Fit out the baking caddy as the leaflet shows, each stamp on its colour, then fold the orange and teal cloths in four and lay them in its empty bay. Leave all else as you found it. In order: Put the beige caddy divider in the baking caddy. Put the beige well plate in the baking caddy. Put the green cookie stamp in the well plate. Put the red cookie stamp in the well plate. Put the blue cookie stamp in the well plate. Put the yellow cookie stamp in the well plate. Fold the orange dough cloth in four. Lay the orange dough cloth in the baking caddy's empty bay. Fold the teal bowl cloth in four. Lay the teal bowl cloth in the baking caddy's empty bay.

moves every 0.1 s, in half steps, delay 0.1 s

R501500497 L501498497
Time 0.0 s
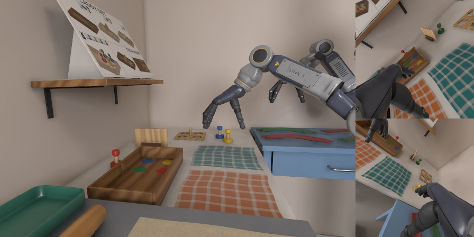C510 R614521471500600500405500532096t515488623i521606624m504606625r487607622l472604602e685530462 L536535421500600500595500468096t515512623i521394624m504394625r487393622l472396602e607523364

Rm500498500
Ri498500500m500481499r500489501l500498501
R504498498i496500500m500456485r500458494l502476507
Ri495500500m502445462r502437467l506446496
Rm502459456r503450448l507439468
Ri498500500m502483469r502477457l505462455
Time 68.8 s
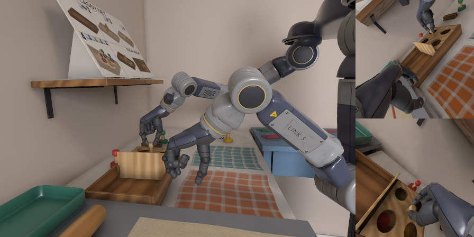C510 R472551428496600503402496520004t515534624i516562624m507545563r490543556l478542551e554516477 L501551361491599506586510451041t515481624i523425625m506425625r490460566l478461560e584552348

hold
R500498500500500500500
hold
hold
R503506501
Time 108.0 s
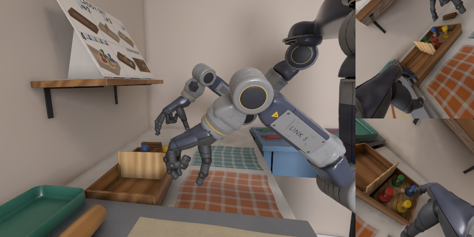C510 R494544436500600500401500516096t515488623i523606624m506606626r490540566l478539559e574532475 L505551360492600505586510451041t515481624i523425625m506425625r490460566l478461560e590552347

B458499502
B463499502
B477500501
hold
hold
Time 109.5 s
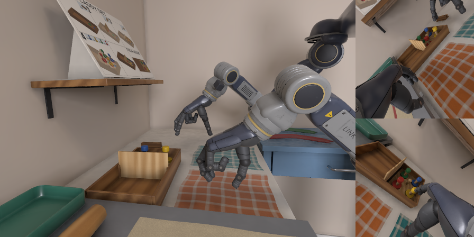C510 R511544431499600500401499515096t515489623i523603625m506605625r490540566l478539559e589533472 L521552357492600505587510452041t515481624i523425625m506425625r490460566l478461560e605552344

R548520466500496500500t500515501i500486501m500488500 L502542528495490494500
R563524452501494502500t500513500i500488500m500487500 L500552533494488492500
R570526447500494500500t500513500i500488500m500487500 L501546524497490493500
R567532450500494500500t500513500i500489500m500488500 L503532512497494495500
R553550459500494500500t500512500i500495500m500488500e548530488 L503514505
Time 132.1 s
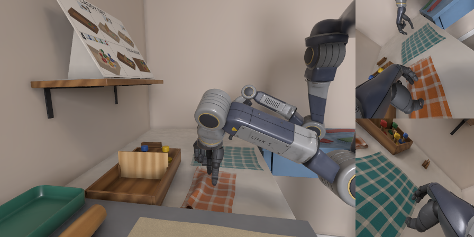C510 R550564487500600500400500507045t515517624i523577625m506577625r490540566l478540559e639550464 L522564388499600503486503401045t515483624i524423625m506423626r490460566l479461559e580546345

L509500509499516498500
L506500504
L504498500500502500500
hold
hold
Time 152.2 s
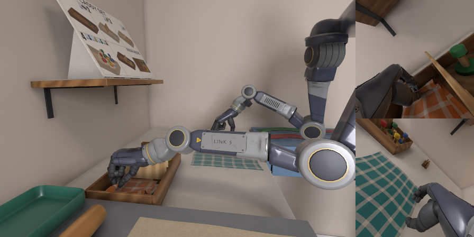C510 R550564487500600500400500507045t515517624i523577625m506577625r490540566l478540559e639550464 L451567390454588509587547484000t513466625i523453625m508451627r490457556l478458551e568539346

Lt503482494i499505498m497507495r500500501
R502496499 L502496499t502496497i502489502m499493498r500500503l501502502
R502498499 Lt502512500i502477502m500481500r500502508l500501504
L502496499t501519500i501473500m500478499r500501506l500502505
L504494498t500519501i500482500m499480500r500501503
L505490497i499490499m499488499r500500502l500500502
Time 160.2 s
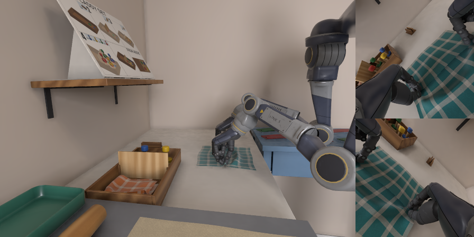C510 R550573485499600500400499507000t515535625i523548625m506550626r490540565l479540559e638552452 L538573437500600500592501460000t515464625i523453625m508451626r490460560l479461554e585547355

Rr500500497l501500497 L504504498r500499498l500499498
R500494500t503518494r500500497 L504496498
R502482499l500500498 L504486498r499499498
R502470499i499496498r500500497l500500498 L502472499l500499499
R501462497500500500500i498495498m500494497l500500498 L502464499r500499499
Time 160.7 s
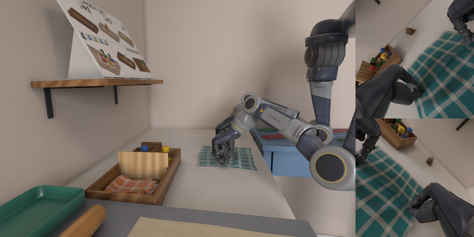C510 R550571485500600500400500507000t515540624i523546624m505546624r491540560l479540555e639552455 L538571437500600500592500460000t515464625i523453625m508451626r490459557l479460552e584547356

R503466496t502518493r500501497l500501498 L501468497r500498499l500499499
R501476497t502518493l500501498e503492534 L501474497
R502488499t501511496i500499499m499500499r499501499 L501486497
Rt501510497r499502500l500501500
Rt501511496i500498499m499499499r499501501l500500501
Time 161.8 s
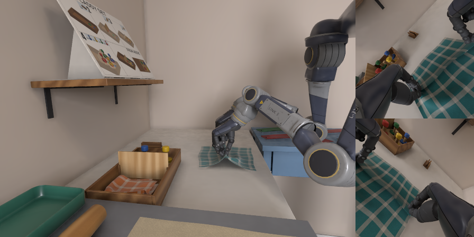C510 R550565485500600500400500507000t515540625i523548625m506549625r490542559l479540553e639550462 L538565437500600500591500460000t515464625i523453625m508451626r490457556l478458551e583545357

Rm500500499r500500501
Rm500500499l500500501
Rm500499500r500500501
Rt500504498
Rt500503499i501506502m500500501 Lt503472489i496511495m497512493r500500501
Rt499494500i502512502m500510502r500500501l500500501 L502502499t505461480i494517491m496517489l500500501
R501502497t499481500i503523502m501524502r500499503l501499502 L502506499t506459478i494519490m496518488
R503504496t499474500i502527499m500527500l501499503 L501510497i495520489
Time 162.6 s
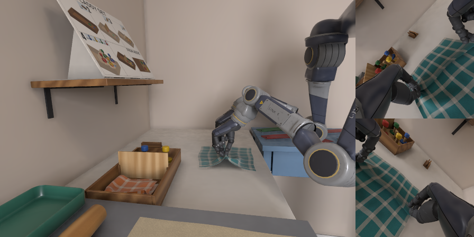C510 R550565485500600500400500507010t514534624i525559628m506559626r490541563l479540557e639550461 L538566437500600500591500460000t515462625i523453625m507452625r490457557l478458551e583546357

R502504495i500520499m500520499r500499503 L501514497i493519490m497518488r500500499l501500500
R502504495i498512498r500500502l500500502 L501516497i493517491
R502504495m500504500 L501514497
Rt501499500 L502510499
R501502497 L502506499
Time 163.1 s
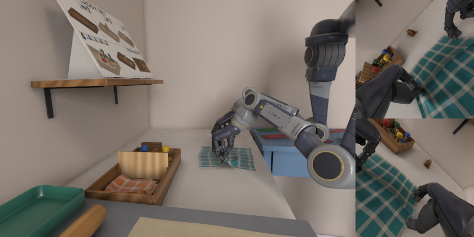C510 R550566484500600500400500507050t514514624i524580625m506579625r490540566l479539560e639551459 L538569437500600500592500460000t514459624i523456623m506452625r490457556l478458551e584546356

hold
hold
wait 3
R501510497
R501522497
R503526496
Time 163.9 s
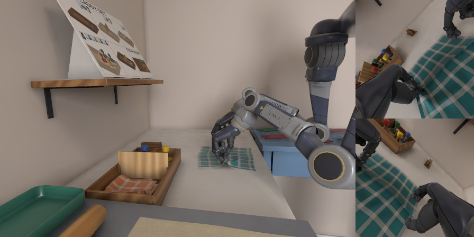C510 R550568484500600500400500507050t515514624i524580625m506579625r490540566l479539560e639551456 L538570437500600500591500460000t514459624i523456623m506452625r490457556l478458551e585546356

R504524498
R501518497
R502510499
R502504499
hold
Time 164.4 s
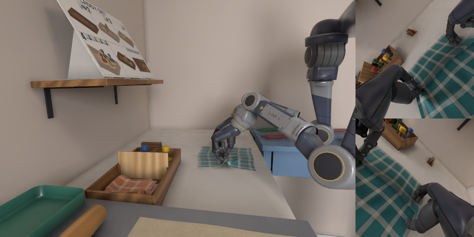C510 R550573484500600500400500507050t515514624i524580625m506579625r490540566l479539560e638552451 L538570437500600500591500460000t514459624i523456623m506452625r490457556l478458551e585546356

R502502499
hold
Rt500505500i500496500m500496500 Lt505466482i495513493m498516490
Ri500495500m500495500 Lt504471485i496511494m498514491
Rt500505500i500495500 Lt504474488i496509496m499513493
Rt500504500i500495500m500495500 Lt503476489m499512493
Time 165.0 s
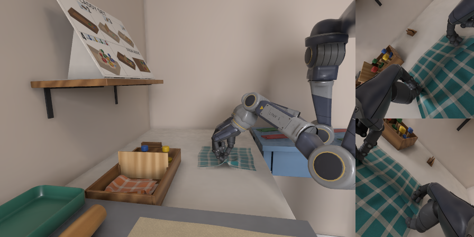C510 R550573484500600500400500507043t515517624i524576625m506575625r490540566l479539560e638552451 L538570437500600500591500460000t515459624i523455624m506452625r490457556l478458551e585546356

Rt500504500i500495500m500495500 Lt503478491i497508496m499511494
Rt500504500i500495500m500495500 Lt503480491i496506497
Rt500504500i500495500m500495500 Lt502481492m500510494
Rt500504500i500495500m500495500 Lt502482493m501510495
Rt500504500i500494500m500495500 Li496507497
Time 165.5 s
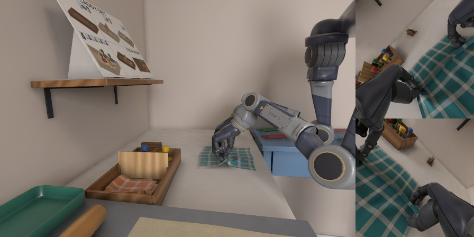C510 R550573484500600500400500507033t515520624i524570626m506568625r490540566l479539560e638552451 L538570437500600500591500460000t516458624i524454624m508451626r490457556l478458551e585546356

Rt500505500i500494500m500495500 Lt500483493
Rt500505500i500494500m500495500
Rt500505500i500494500m500495500 Lm497510494
Rt500505500i500494500m500495500
Rt500506500i499494500m500495500
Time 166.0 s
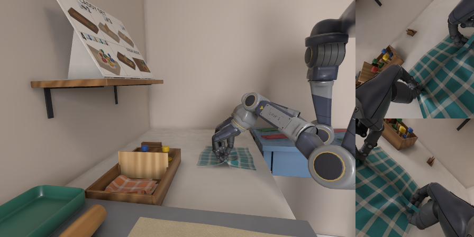C510 R550573484500600500400500507019t515526625i524560626m506560625r490540566l479539560e638552451 L538570437500600500591500460000t516458624i523453625m508451626r490457556l478458551e585546356

Rt500506500i499494500m500495500
Rt500506500i500493500m500495500
Rt500506500i500493500m500495500 Lt501483493
Rt500507500i500492499m500495500
Rt500507499i500493498m500495500
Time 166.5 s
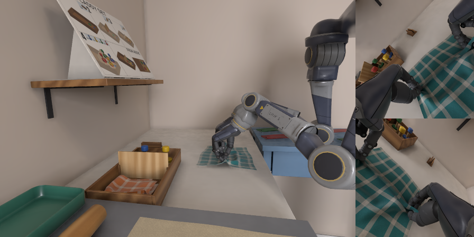C510 R550573484500600500400500507005t514532625i524552626m507552626r490540566l479539560e638552451 L538570437500600500591500460000t516458624i523453625m508451626r490457556l478458551e585546356

Rt501508499m500494499
Rt501510497i499496499m499496498r500500499l500500499
Rt502518495i497494498m499493496r500500497l500500497
R502502499t502523492i496491496m499491495l501500497 L502498499
R502494499r500500497 L502492499
R502486499r500500497l501501498 L502484499
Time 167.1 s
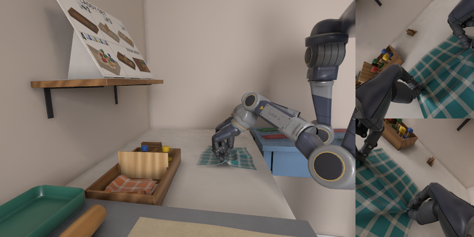C510 R550573484500600500400500507000t514534625i523547624m508550626r490540563l479539557e638552452 L538570437500600500591500460000t516458624i523453625m508451626r490457556l478458551e584546356

R502472499l500500498 L502478499
R502462499r500500497l500500498 L502474499
R501466497r500500497l500500498 L501482497
R501476497l500501498
R502486499r500501497l500501498 L501498497
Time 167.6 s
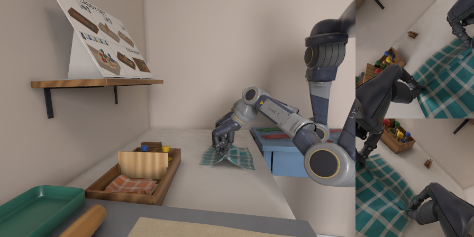C510 R550566484500600500400500507000t514534625i523546624m508550625r490540559l479540554e639551460 L539565437500600500591500460000t516458624i523453625m508451626r490457556l478458551e583546357

Rl500501498
hold
R503500496r499501499l500501499
hold
Rr500502499
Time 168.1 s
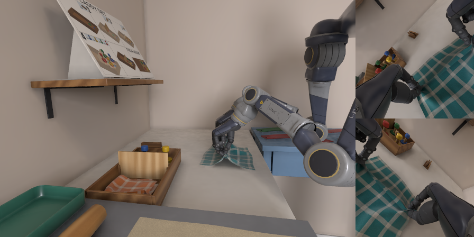C510 R550565484500600500400500507000t514534625i523546624m508550625r490541557l478541551e639551460 L538565437500600500591500460000t516458624i523453625m508451626r490457556l478458551e583546357

hold
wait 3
R500504500t503523492 L501502497
R498512501 L501506497
R496522502 L501512497
R494530501m497491495 L502516499
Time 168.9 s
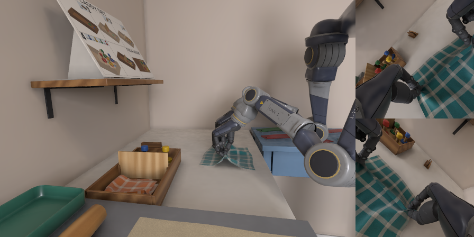C510 R549567485500600500400500507000t514534625i523546624m508550626r490543556l478542551e639551459 L538566437500600500591500460000t516458624i523453625m508451626r490457556l478458551e583546357

R496528502 L502518499
R498524501e503502492 L501514497
R500516500 L501508497
R502508499
R502506499
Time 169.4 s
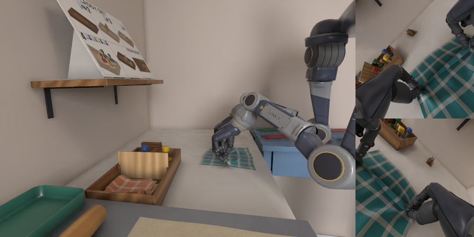C510 R548573485500600500400500507000t514534625i523546624m506550625r490543556l478542551e639551456 L538570437500600500591500460000t516458624i523453625m508451626r490457556l478458551e585547356

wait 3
R502504499t503522493i498494497 L502500499
Rt502512496i500503501m501501499r500499502l500499501
R500504500t502491499i504524504m501519501r500499504l500499503
R498504501t501477500i501537502m500531501r500497507l501497506
R496502502t501472499i500536499m500526500r500498508l501498507
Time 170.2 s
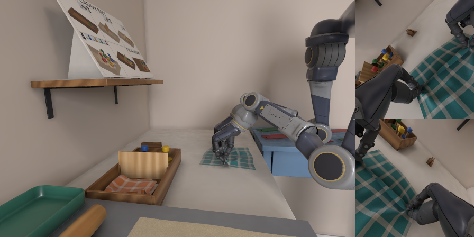C510 R548573485500600500400500507010t515532624i524553627m507560626r490542559l478540553e639551457 L539570437500600500591500460000t516458624i523453625m508451626r490457556l478458551e585547356

R498506501t500481499i499532495m500518499
R498506501t500493499i498522494r500500502
R497502499t500499500i498513496m500505500r500500501
Ri500500501m500504501
R500502500i501493504
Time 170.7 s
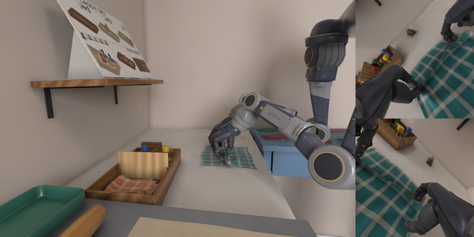C510 R547573485500600500400500507065t515508624i522594621m507583625r490540566l479539559e639551458 L538570437500600500591500460000t516458624i523453625m508451626r490457556l478458551e585547356

R498502501i501491504
Rt500502501m499503501
R497502499
R497502499
R498502501m500501500
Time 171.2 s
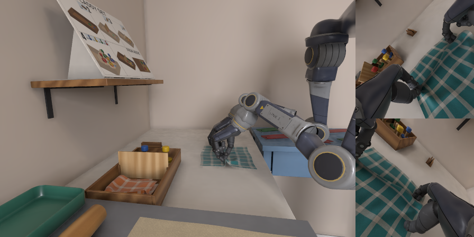C510 R546573486500600500400500507061t515508625i523585626m506584625r490540566l479539559e639551460 L539570437500600500591500460000t516458624i523453625m508451626r490457556l478458551e585547356

Rt500509499i500497499m500496499r500501499l500501499
R497502499t501517498i500493499m500491498r500500497l500500498
R497502499t501524496i500489499m500488498l501500497
R497502499t501516498m500491499r500500497l501501497
R499500498t500506499i500493500m500494500r500500497l501501497
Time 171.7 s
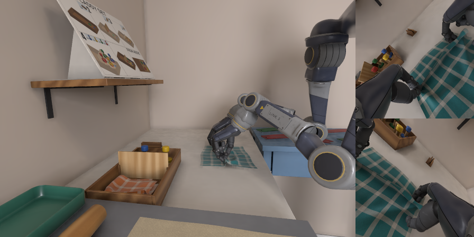C510 R546573486500600500400500507033t516527622i523577625m506574623r491540563l479539557e639551462 L538570437500600500591500460000t516458624i523453625m508451626r490457556l478458551e585547356

R499490498t499485502i500504501m500506502r500500502l500500502
R499480498t499479502i500512501m501513502r500500504l500499503
R502472499r499501504
R502468499i500506499m500506500r499500502l500500502
R501478497i500501500
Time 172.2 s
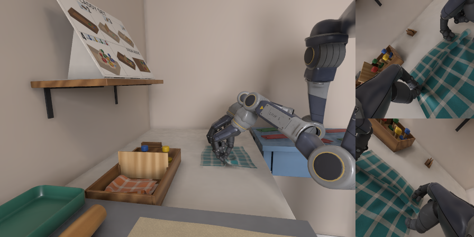C510 R545569486500600500400500507058t515511624i523585626m507584625r490540565l479539558e638550466 L538570437500600500591500460000t516458624i523453625m508451626r490457556l478458551e585547356

Ri500499500
hold
hold
R492500502499500489500
R483502506498500477500
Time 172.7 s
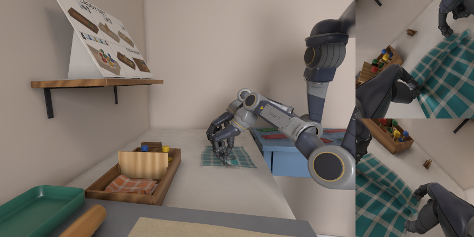C510 R544568486503600500400503507060t515509624i523584625m506584625r490540566l479539559e637548471 L539570437500600500591500460000t516458624i523453625m508451626r490457556l478458551e585547356

R478504509498500472500
R477504507499500474500
R486508502
R499514498501500497500
R505514497500500500500
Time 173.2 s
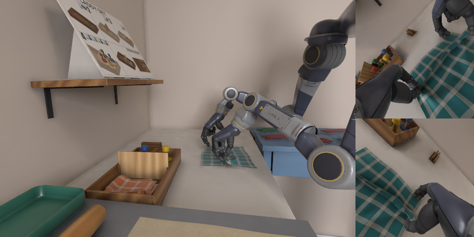C510 R540570488521598498402521507060t515509624i523584625m506584625r490540566l479539559e628542484 L538570437500600500591500460000t516458624i523453625m508451626r490457556l478458551e585547356

R502512499
R493506499
R486502498
R479502499e484488517
R477502498i501503500
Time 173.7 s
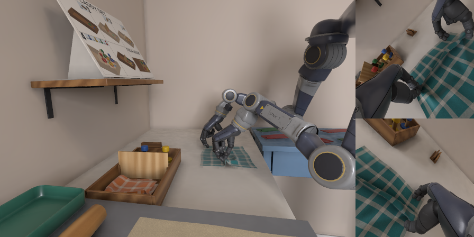C510 R538571488520598498402520507058t515509624i523582625m506583625r490540566l479539559e626541485 L539570437500600500591500460000t516458624i523453625m508451626r490457556l478458551e585547356

R476502496
R476502496i501504500m501502501
R474502497i500505500
R474502497
R474502497
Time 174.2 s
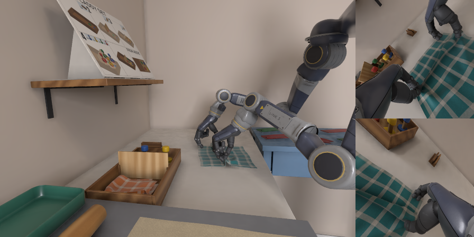C510 R531571488520598498402520506059t515509624i524584625m507583625r490540566l479539559e620538488 L539570437500600500591500460000t516458624i523453625m508451626r490457556l478458551e585547356

R476500496i500504500
R480494496m500503500
R485486496m499503500
R496474497501500502500i500499500m499500500
R513466498501500506500i500498500
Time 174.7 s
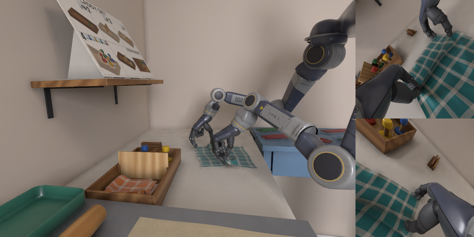C510 R526569488520598498402520506062t515509624i524587625m506586625r490540566l479539559e615535490 L538570437500600500591500460000t516458624i523453625m508451626r490457556l478458551e585547356

R545474496502500517500i500497500
R571488495501500526500m500499500e594550446
R574494493502500528500e595554421
R563494492502500523500e572546410
R534496492502500513500
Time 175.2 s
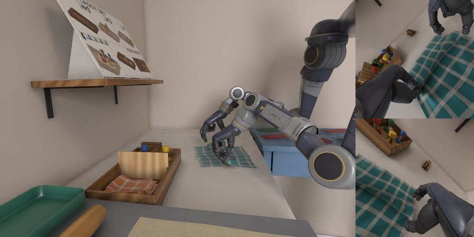C510 R541565487499600500400499507060t515509624i524584625m506585626r490540566l479539559e636547474 L539570437500600500591500460000t516458624i523453625m508451626r490457556l478458551e585547356

hold
hold
R500500500500500500500
hold
R504498498499500503500t500505500i500496500m500496500
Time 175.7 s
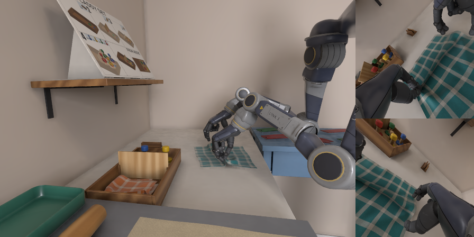C510 R541565487497600500400497507060t515509624i524584625m506585626r490540566l479539559e637548471 L538570437500600500591500460000t516458624i523453625m508451626r490457556l478458551e585547356

R507500497501500511500i500495500m500495500
R509504496501500521500t500505500i500495500m500495500
R509504496501498530500t500504500i500496500m500495500
R509504496504498536500t500509500i500496500m500495499r500500499l500500499
R507506497503500534500t500502500i500498500m500498500r501500500l500500501e463498349
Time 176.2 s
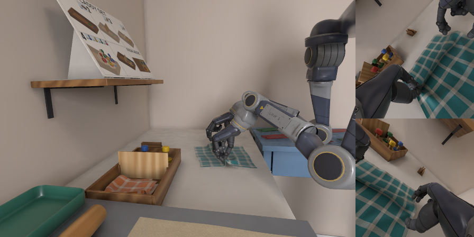C510 R543566487475597501403475506045t515517624i524577625m506577625r490540566l479539559e637552444 L539570437500600500591500460000t516458624i523453625m508451626r490457556l478458551e585547356

R507510497502502528500t500510499i500494500m500495499r500500499l500500499e472488396
R507518497502500514500t500498500i500501500m500501500r500500501l500500501e492490446
R504520498i500501500e500496482
R502518499e503500496
R504514498500500500500e504500498
